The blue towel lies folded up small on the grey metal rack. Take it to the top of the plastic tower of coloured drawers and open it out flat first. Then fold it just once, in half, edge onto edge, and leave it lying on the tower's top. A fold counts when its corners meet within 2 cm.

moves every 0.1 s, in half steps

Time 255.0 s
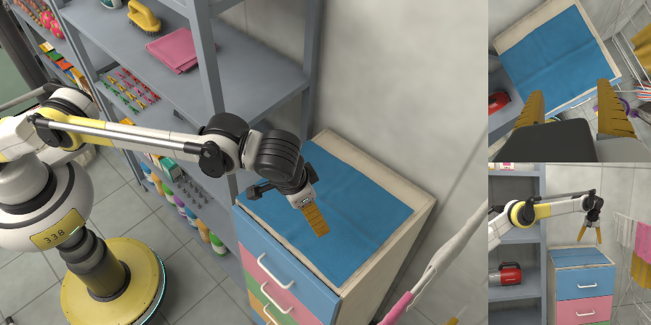C551 R525694365527595518537507407104e402636389

R500502486512528500500
R500502484512528500500
R500502486514530500495
R502502486514530500500
R502502486514528500497
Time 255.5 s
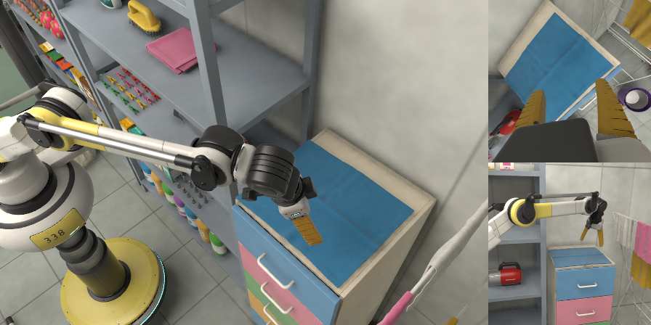C551 R525694361532592522511519402096e400634387

R500502486514528500500
R500502486514530500497
R500502488512530500500
R502504488512530502497
R502504488514528502500
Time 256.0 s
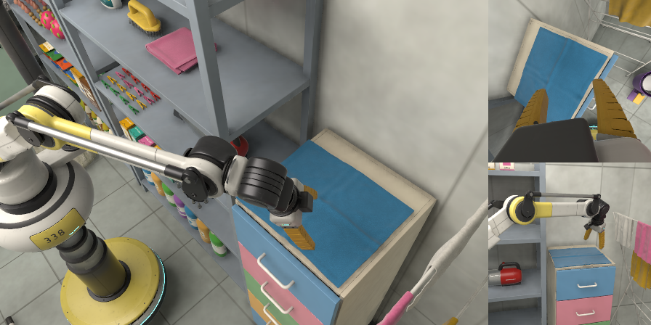C551 R525695358538590523484531406090e398631385

R502506486516526502497
R502506486518528502500
R502504488518526500497
R503504490518526500500
R502506488518528502497
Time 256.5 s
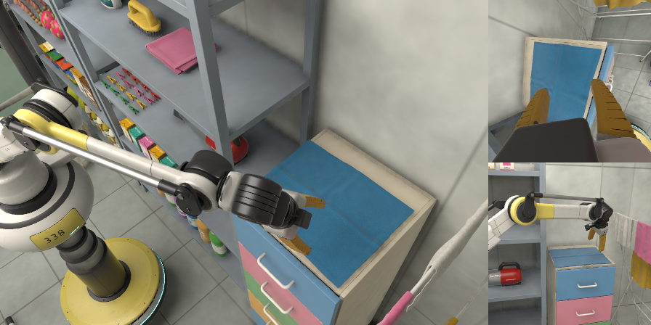C551 R526696355543586527461545419082e397631382

R502506486518526502500
R502504486518526502497
R502504488518526502500
R503506490518526502497
R503506490518526502500
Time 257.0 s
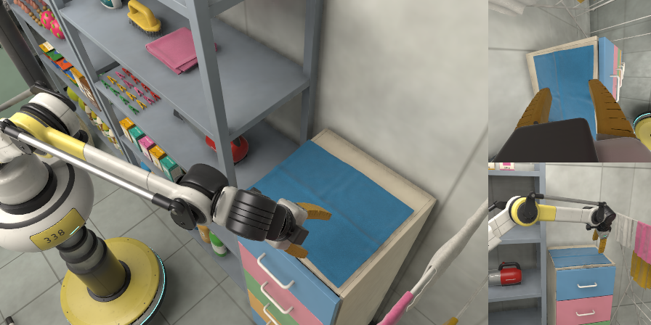C551 R527698352548582530443556440077e396632380

R504506488518528502497
R503504490518528502500
R503506490520526503497
R505508491520524503500
R506508489520524503496
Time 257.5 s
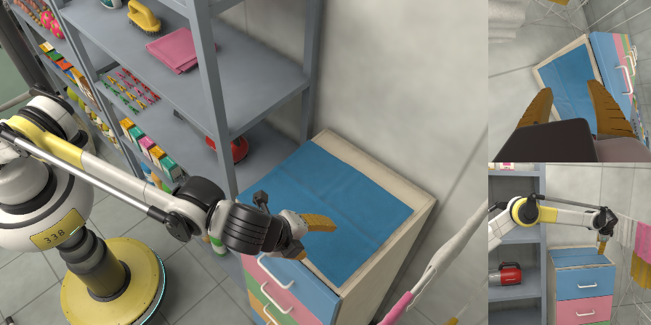C551 R528700349554578532429562466069e395632378

R505508491522524503500
R503506490522522505497
R506508489524524505500
R505510491524524505497
R505510491522522503500
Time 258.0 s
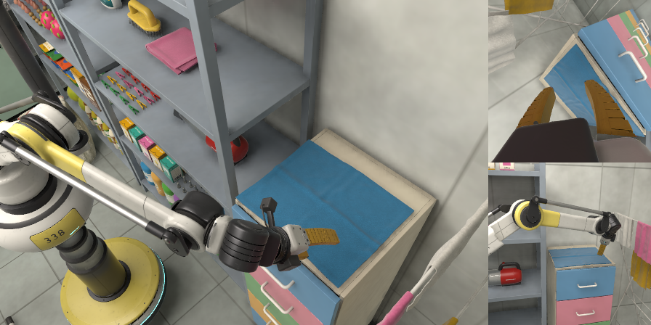C551 R529702346558573535423563496063e395634376

R505510491522524503497
R505510491522522505500
R505510491522522505497
R505510491522524505500
R505510491522524503496
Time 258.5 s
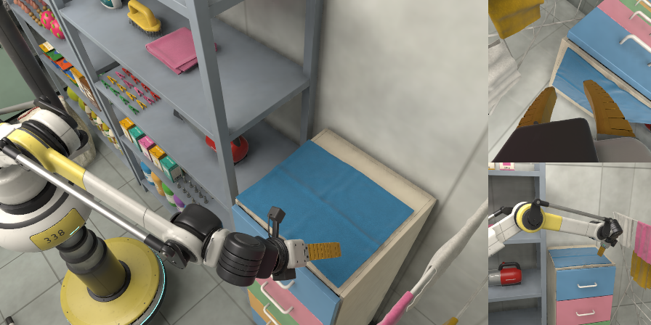C551 R530704344563569537422559523058e396636374

R505510493524524503500
R507510493524522505497
R509510493524520505500
R509510493525518505497
R507512493525518505500
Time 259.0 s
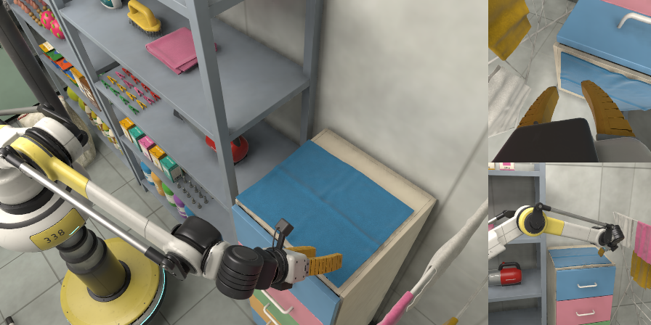C551 R532707342567563539428546552050e396640372

R507512493525520505497
R507512493525520505500
R505512491525518505496
R507514491525518505500
R507512493525518505497
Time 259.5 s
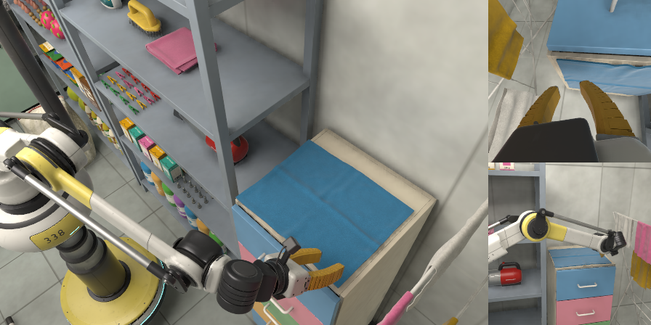C551 R534710340571557541436529571044e397644369

R509512493525520505500
R507512491525518505497
R507512493524516505500
R507510495522514505500
R505508497516512504500
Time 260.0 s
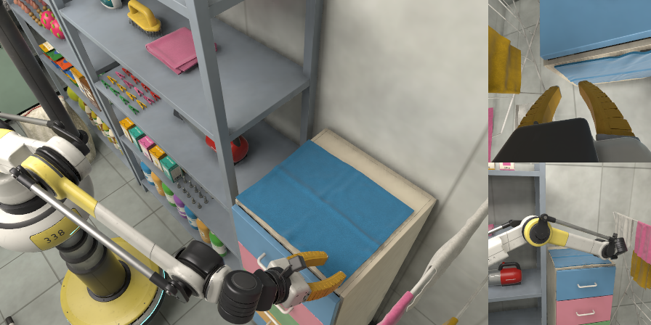C551 R536714338575551542448507585039e398649368

R505506497514510504500
R504504499510508503500
R502504498508506501503
hold
hold
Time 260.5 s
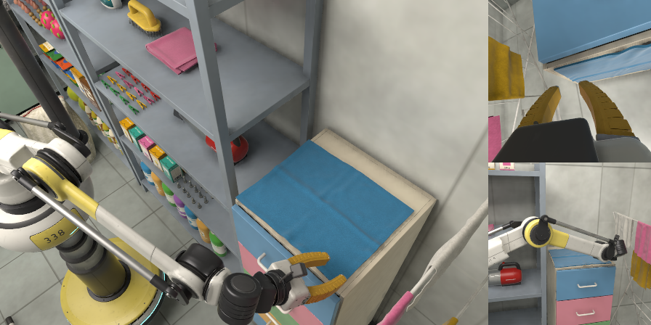C551 R537715337577550541453500588042e398650367

R500502500500500500496
hold
R500500500
hold
R500500500500500500505
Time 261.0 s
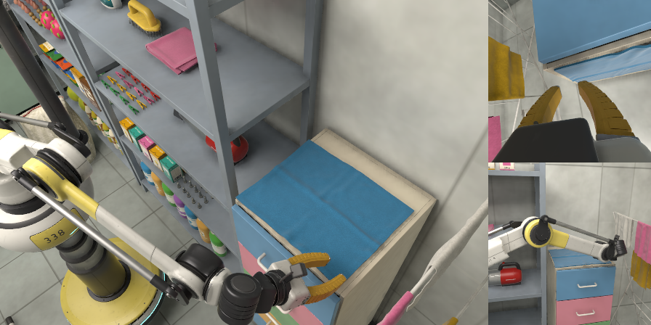C551 R537715337577550541453500588037e398650367

R500500500500500500515
hold
hold
R506508503500500500494
R509518505
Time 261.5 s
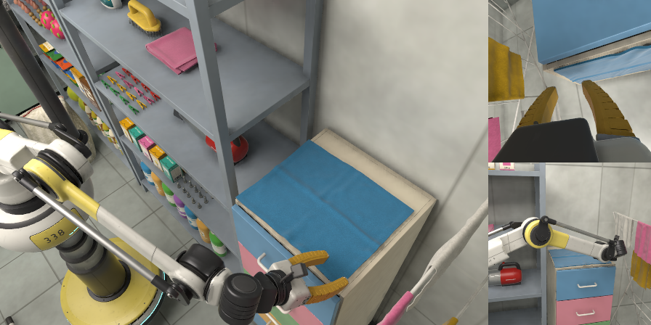C551 R537716338577550541453500588052e399651367

R511522508498502502500
R511522508
R511520508
R509520505
R505514505
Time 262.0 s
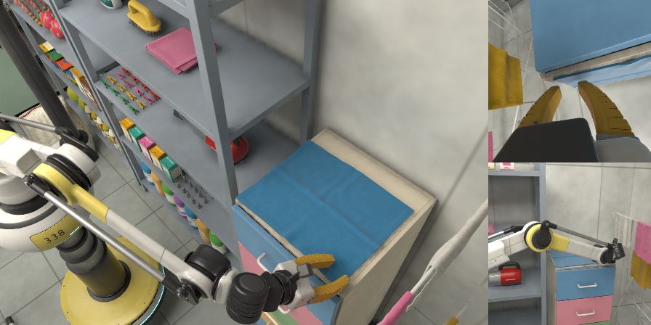C551 R540722340576551540454500589037e401655368

hold
hold
hold
R500502498
R500506498
R500510500
